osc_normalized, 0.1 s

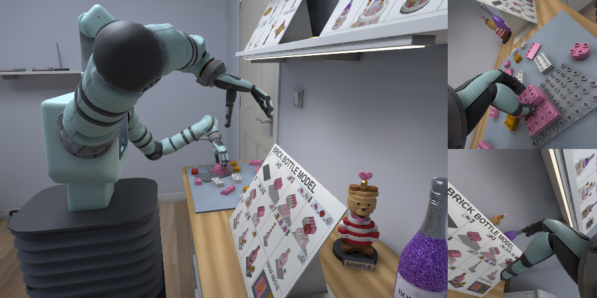R 413 -265 383, 16 -27 -95, 93 -27 23, 81, tips 13 -10 103, 18 89 104, 3 89 105. L 458 315 60, 3 -1 -100, -44 90 -2, 24, tips 12 -20 105, 18 -56 106, 3 -57 106. Base. Camera 228 -883 504, 19 94 -29, 98 -20 -2

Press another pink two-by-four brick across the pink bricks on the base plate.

[0.000, 0.000, 0.000, 0.000, 0.000, 0.000, -1.00, 0.000, 0.000, 0.000, 0.000, 0.000, 0.000, 0.000, 0.000, 0.000, 0.002, 0.001, 0.019, 0.007, 0.012, 0.000, 0.26, 0.000, 0.006, 0.000, 0.000, -0.006, 0.000, 0.000, -0.006, 0.000, 0.000, 0.000, 0.000]
